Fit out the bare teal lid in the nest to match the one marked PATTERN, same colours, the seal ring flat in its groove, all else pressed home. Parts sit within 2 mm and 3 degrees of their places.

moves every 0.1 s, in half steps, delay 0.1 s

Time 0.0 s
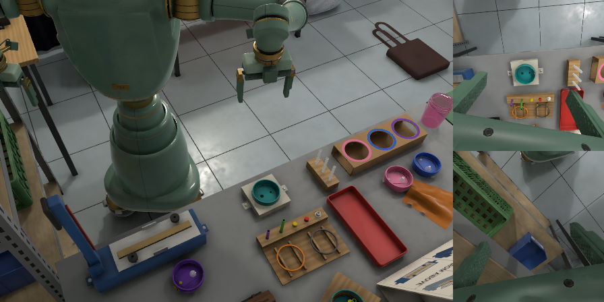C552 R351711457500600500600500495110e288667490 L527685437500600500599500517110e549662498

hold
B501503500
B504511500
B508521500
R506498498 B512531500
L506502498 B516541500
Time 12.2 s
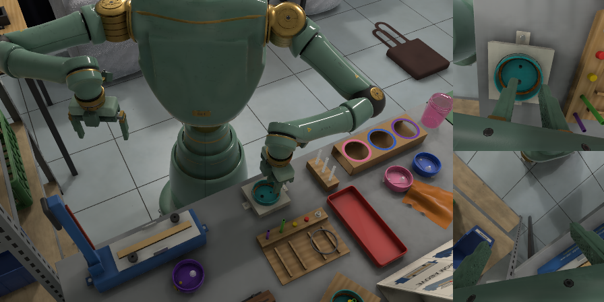C552 R421711425500600500600500495110e358667458 L540745408500600499536499407030e601696445

L589456457
L591466455
L591480457
L585496461500500500500
L558516473
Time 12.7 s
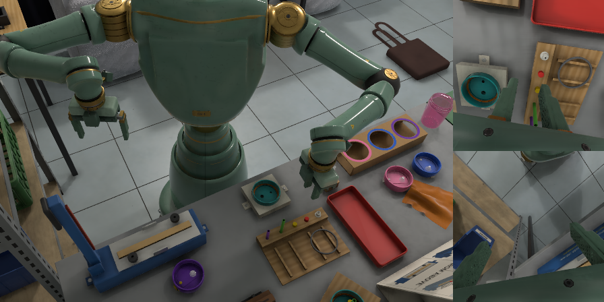C552 R421711425500600500600500495110e358667458 L564736396500600500536500407030e609687452

L530528486
L510520496
L502506500
hold
hold
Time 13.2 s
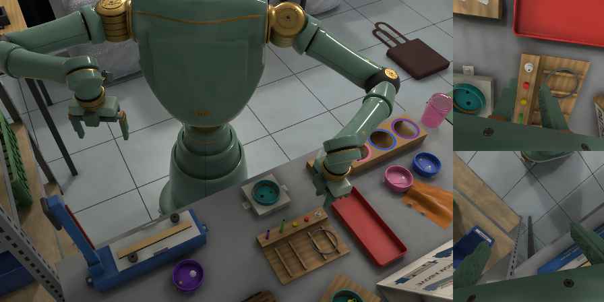C552 R421711425500600500600500495110e358667458 L571740393500600500536500407030e610688454

hold
L500514502500500500497
L500532502
L500550500
L502562498
L500562500
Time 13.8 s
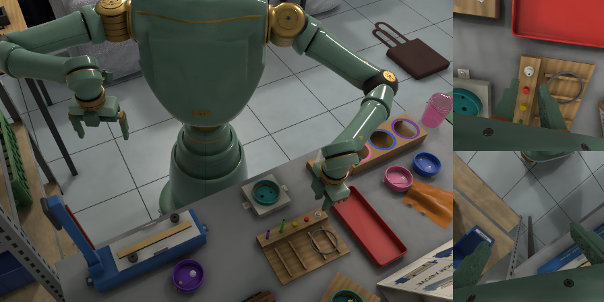C552 R421711425500600500600500495110e358667458 L571747394500600500536500407027e610691454

L498552502
L502534500
L502522502
hold
hold
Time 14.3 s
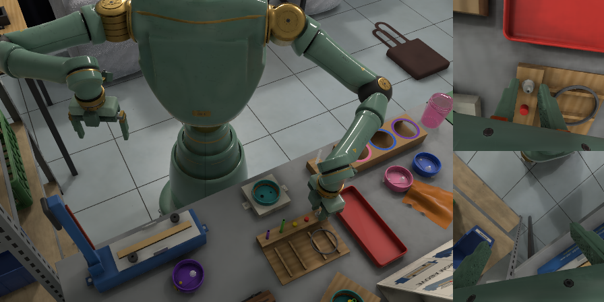C552 R421711425500600500600500495110e358667458 L571759393500600500536500407027e608697455

hold
L500500500500500500473
hold
hold
hold
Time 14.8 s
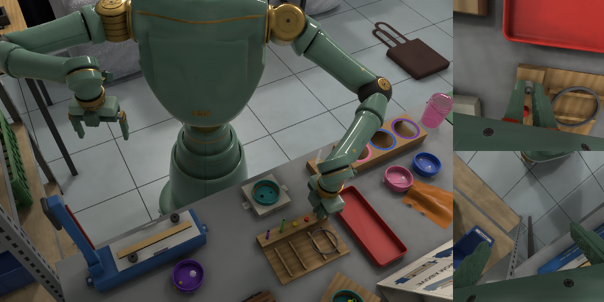C552 R421711425500600500600500495110e358667458 L571760393500600500536500407012e608697455

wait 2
L500480500
L498458502
L490428506
L478410510500498500500
L450420519500494500500
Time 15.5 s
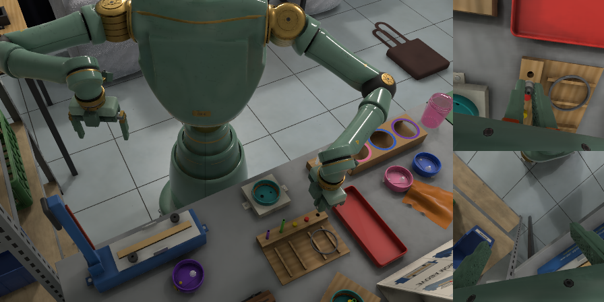C552 R421711425500600500600500495110e358667458 L569748394500600499536499407012e609693455

L424444529502494500500
L407470537502494500500e477502466
L397490542502494500500e469512462
L397508544500494500500e463518459
L403528545500494502500
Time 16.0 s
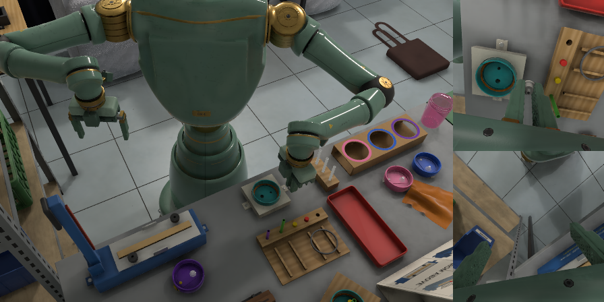C552 R421711425500600500600500495110e358667458 L546738403501600499542499409012e605690447

L425556535500496502500
L450574523500496502500
L474566510
L492550502500500500500
L500528500
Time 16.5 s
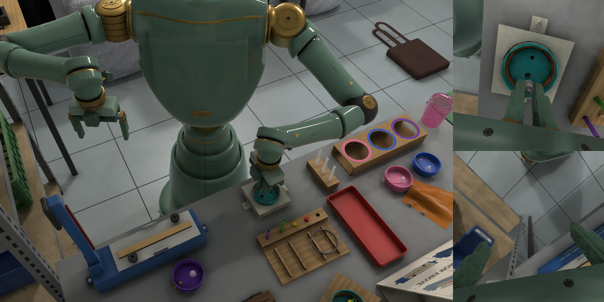C552 R421711425500600500600500495110e358667458 L531753410500600500545500411012e596700442

hold
hold
hold
L500500502
L500504504
L502508506
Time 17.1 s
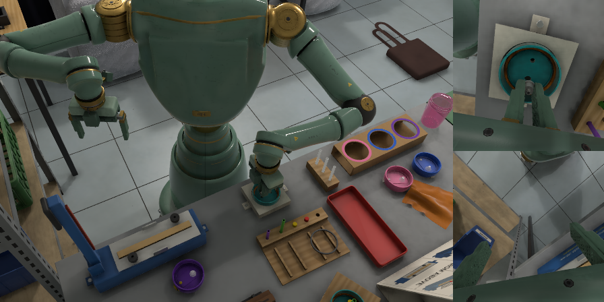C552 R421711425500600500600500495110e358667458 L531756410500600500545499411012e596702443

L502508504
L502508502
L500508502
L500508504
L502508502
